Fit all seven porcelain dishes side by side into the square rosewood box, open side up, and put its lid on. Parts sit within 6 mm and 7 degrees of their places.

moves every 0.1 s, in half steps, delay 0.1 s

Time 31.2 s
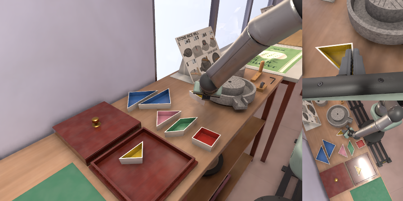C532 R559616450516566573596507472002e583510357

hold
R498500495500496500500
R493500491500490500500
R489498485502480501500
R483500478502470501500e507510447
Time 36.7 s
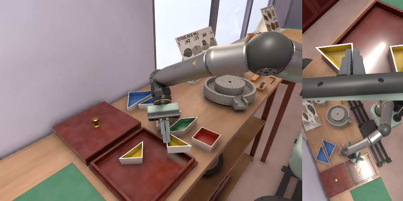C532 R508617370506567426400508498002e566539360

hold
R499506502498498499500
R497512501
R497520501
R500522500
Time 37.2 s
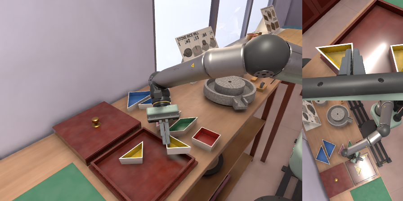C532 R507619370507566425400508497002e565540361

R500522500
R500522500
R502524501
R506524502
R504518502
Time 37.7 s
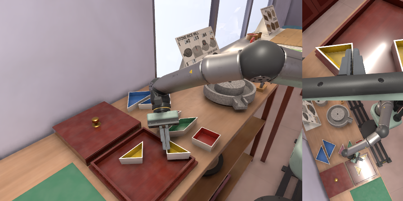C532 R508625370507566425400508497002e564544362

R502512501
hold
hold
hold
R500500500500500500515
R500500500500500500511
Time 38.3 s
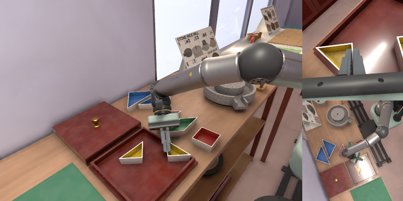C532 R508628371507566425400508497007e563545362

R500498500
R500488500
R499474502
R504456512500504500500
R508446527500510500500
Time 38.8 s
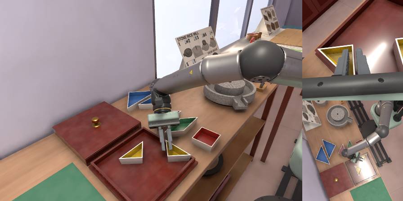C532 R508625371507566425400508497013e564543362

R518452551497522501500e518444529
R524466573497530503509
R528480583498534504500
R528490583500534504500
R530496586500534504500
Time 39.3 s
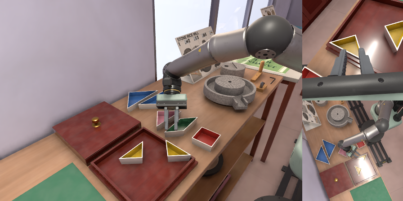C532 R513614386489565425402506519022e568530369

R529500588500536504500e507486535
R527502582498534504500e506492533
R524506577500532504500e505494535
R521510569501530503500e505496530
R516512556501526503500e501502524
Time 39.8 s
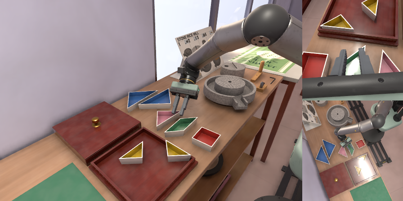C532 R521614409462564433414502550022e571526379

R509520541501520503500
R504524528500514500500
R500522511500508500500
R497516501
R498508499
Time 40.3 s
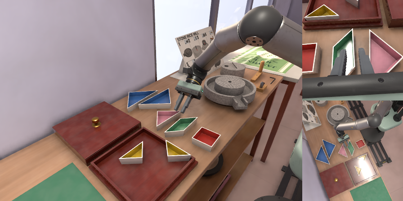C532 R523619419450563440423500564022e570528384

hold
hold
R496508494
R492518488
R487528484502500501500
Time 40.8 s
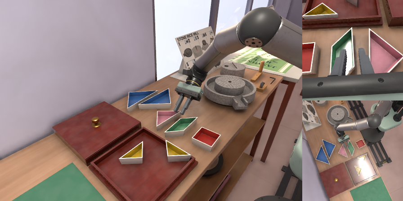C532 R523621419450563441423500564022e570529384

R485534483
R490534487
R496528494
R500520500
R500512500
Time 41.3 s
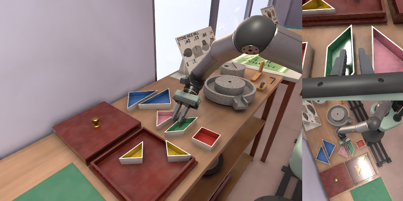C532 R520629416450563441423499564022e568534383

R500506500
hold
hold
R500500500500500500478
hold
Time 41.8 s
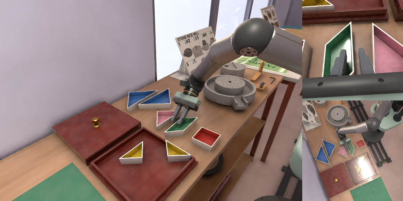C532 R520631416450563441423499564022e567535384

hold
hold
R500498500
R500488500498500499500
R500474500497500497500e504490495
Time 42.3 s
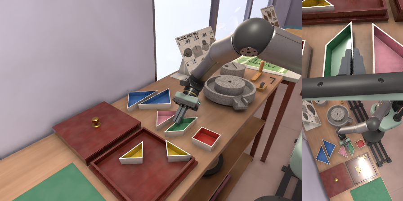C532 R520631416450563441423500564003e567535384

R500450500494500493500e510476491
R500434500494500493500e516464492
R500446500495500496500
R500466500
R500484500498500499500
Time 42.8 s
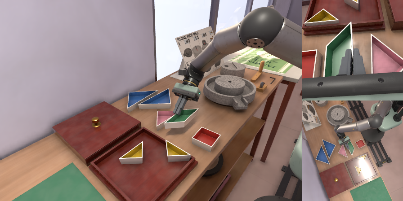C532 R520618416453563438424506564003e570528382

hold
hold
R488500493
R474498485
R453498472500502500500
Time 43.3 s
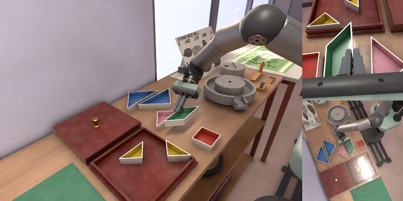C532 R518616414453563438424507564003e571527381

R436496461
R422496453500502500500e490516468
R415496450501504498500
R412496446
R412494446
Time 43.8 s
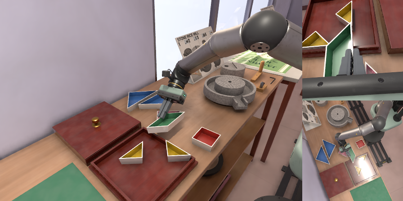C532 R501616404453563439425507566003e569530375

R411496448499504502500
R413496449
R416496448500504500500
R415496450e484542487
R425498456
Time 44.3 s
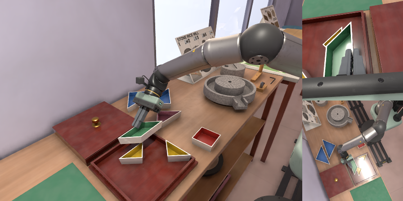C532 R474615388451563440427507568003e565539370

R435502463500504500500
R449502472
R461506480
R477508488
R488506493
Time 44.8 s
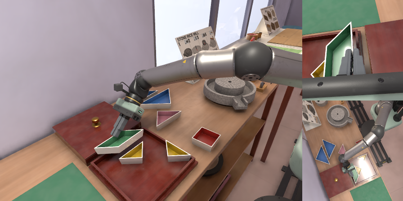C532 R460616379451564441428508569003e562548370

R494504498
hold
hold
hold
R503504499497500501500
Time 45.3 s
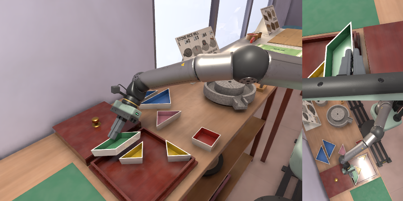C532 R458617378450564441428507569003e562549371

R503510497
R503514499
R503516499
R503514499
R503512497
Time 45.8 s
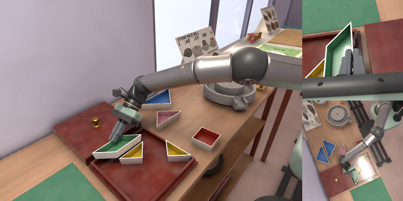C532 R459620378450563440428508569003e561550371

R503514497
R503518499
R500522500
R497524501
R497518501
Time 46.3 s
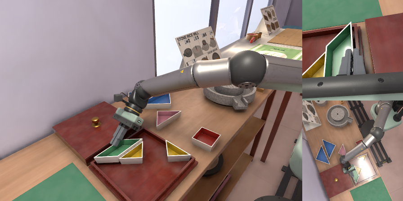C532 R459625378450563440428508569003e561552371

R499510502
R500504500
hold
hold
R500500500500500500515
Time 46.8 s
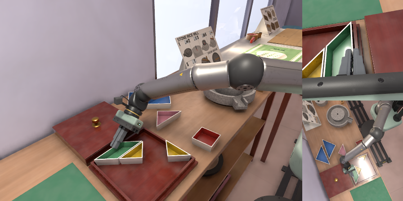C532 R459627378450563440428508569003e560554371

R500500500500500500510
hold
hold
R500498500
R500486500
R503472503500502500500
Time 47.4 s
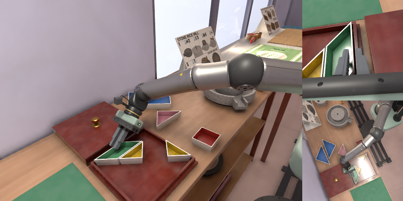C532 R459627378450563440428508569013e561554371

R513454516500506500500
R524444531502510501500
R540452555501516503500
R553470576501524503509e521438491
R558484589501526503500e519450495
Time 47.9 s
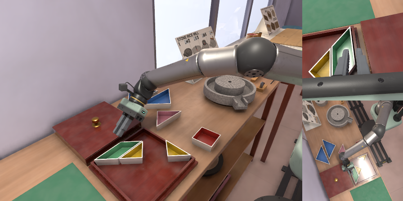C532 R464616385444562445434506574013e564542369

R561492588502526501500
R562500591502528501500
R562500591502528501500
R560500590502528501500
R561502592502528501500e511480515
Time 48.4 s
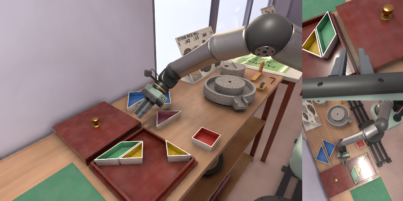C532 R481613410431562463455504589022e569529371

R562500591504528502500e508486516
R562502591504528502500e507486520
R561502592502528501500e505490526
R558506591502528501500e504496528
R550510583502526501500e502502527
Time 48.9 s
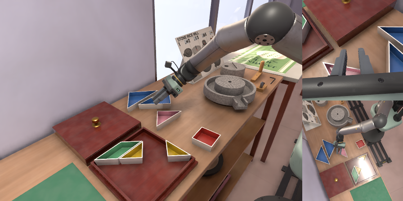C532 R499613435422561484481502598022e571525376

R542514571502522501500
R527522556502516501500
R512528539502512501500
R502524520
R497516507501504498500
